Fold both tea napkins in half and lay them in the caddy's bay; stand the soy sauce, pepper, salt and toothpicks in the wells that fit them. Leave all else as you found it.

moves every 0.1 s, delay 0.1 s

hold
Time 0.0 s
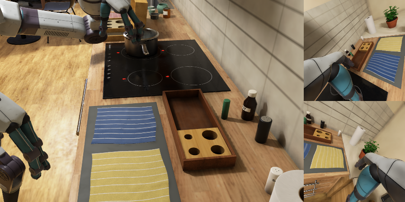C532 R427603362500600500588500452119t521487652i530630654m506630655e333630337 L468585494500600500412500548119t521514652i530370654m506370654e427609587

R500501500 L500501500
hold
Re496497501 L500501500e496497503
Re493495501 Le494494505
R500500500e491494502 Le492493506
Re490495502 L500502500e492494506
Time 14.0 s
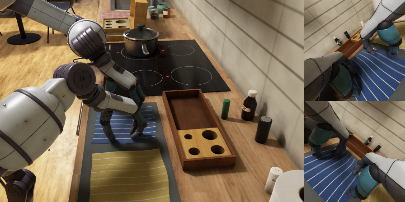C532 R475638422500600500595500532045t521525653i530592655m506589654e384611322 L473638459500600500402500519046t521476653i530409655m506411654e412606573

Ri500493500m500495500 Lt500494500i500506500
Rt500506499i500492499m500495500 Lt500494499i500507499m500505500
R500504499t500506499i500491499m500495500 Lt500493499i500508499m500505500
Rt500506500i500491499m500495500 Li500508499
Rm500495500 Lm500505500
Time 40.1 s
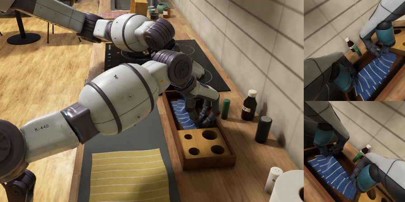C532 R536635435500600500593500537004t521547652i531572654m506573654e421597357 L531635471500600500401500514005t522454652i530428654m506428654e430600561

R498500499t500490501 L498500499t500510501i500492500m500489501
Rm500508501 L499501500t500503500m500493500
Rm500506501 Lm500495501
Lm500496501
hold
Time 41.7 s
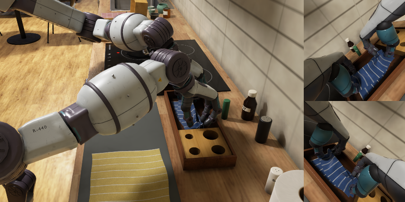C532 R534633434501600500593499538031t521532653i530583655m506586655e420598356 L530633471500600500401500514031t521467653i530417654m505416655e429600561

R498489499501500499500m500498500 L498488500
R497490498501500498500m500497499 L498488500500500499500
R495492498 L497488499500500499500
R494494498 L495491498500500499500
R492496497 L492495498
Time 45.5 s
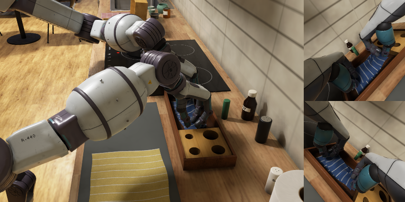C532 R530634432503600501593497538005t521545653i530570654m506571655e416601351 L525633469503600500401503514005t521455653i530429654m506429655e427601563

R502504500 L502505500
R501504500 L501504500
R500503500 L501503500
hold
hold
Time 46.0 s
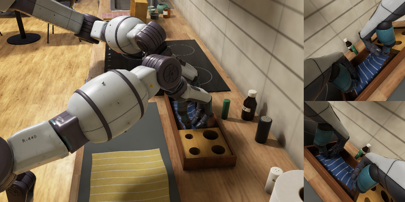C532 R530636432503600501593497538005t521545653i530570654m506571655e416601351 L526636469503600500401503514005t521455653i530429654m506429655e427601563

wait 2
R500501500 L500501500
R500502500
L500502500
L500502500
R500502500 L500502500
Rt501500500 L500502500
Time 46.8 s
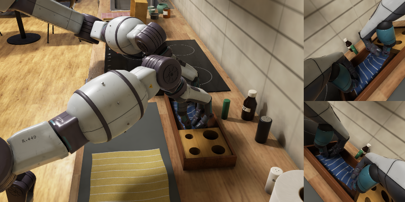C532 R530636432503600501593497538005t521545653i530570654m506571655e416601351 L526636469503600500401503514005t521455653i530429654m506429655e427601563

hold
Rt501500500
hold
Lt501501501
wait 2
Rt502496500i500504500m500503500 L501502500t501506501i500496501m500496500
R502501501t502491500i500507500m500507500 L502502500t501511501i500493501m500492500
Rt502486500i500510501m500510500 L502501500t501516500i500490500m500489500
R502501500t501482499i500511500m500511500 Lt501520500i500489500m500489500
Rt500480499i500513500m500513500 L501502501t501521499i500488500m500489500
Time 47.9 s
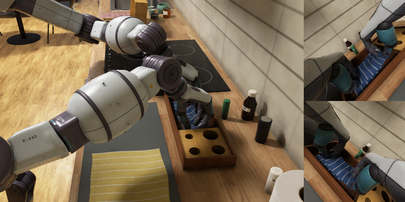C532 R530636433503600501593497538016t522540653i530576654m506577654e416601351 L527636469503600500401503514017t522460653i530423655m506422654e427601562

R501501500t499481499i500513500m500511500 L501501501t500517499m500493500
Rt499487500i500510500m500505500 Lt500513499
Rt499494500i500502500 Lt499507500
Rt499505501i500496500m500498500 L500501500t499502501i500501500m500501500
Rt500517499i500490499m500495499 Lt499490500i500506499m500503499
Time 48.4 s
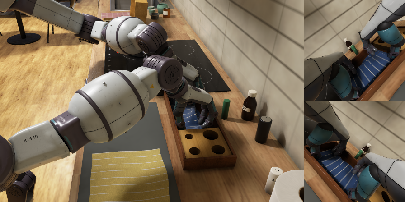C532 R531637433503600501593497538049t522520652i530591654m506589654e417601352 L527636469503600500401503514048t523480652i530412655m506412654e427601562

R499501500t501526497i500486497m500493498 Lt500480498i500511497m500505498
Rt502524496i500487497m500493498 Lt501472495i500515496m500507498
Rt501513498m500495499 Lt501481497i500510498
Rt499500501i500499501 Lt500494499i500503500
Rt498490503i500505502m500500501 Lt499515504i500487503m500494502
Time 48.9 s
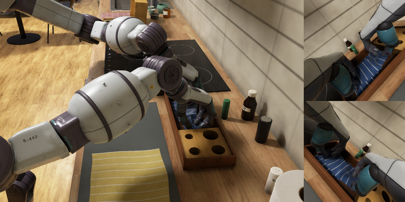C532 R531637433503600501593497538011t523546649i530575651m506581652e416601352 L527637469503600500401503514013t523456649i530426651m506419652e427601562

Rt498489503i500506502 Lt499517504i500485503m500492502
Rt499493502i500503501m500500501
Rm500499501 Lt500507501
Lt500505500
R500500500t500498501i500500501 L500501500t499505501
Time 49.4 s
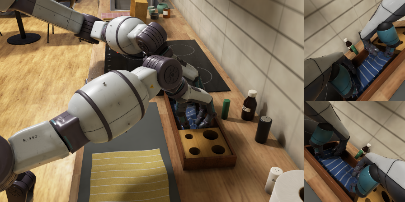C532 R531636433503600501593497538023t521537652i530580654m506581654e416601352 L527636469503600500401503514037t522470653i530412655m506412654e427601562

L500500500
R500499500 L500499500
R500498500m500499500 L500498500
R500498500 L500498500
R500497500 L500497500t500500499
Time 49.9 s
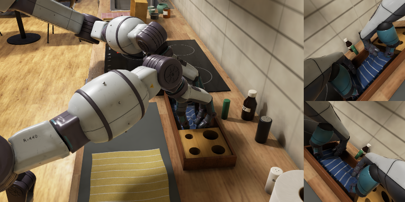C532 R531636433503600501593497538024t521535653i530580655m506580654e416601352 L527636469503600500401503514041t521474654i530412655m506412654e427601562

R500497499t500498500i500503500m500503500 L500497500t500498499
R500496499t500494500i500506500m500507500 L500496499
R500502500t500493500i500508500m500508500 L500501500
R500503501 L500503500
hold
